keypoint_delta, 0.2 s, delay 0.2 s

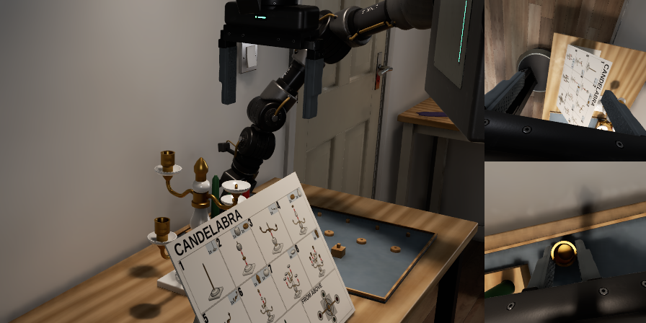R -29 673 1704, -38 90 22, 51 0 86, 29. L 39 199 871, 0 100 0, -83 0 55, 110. Camera 1507, 1 31 95, 100 -3 0

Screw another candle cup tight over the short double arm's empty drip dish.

R500485500505500511493500491 L500500500
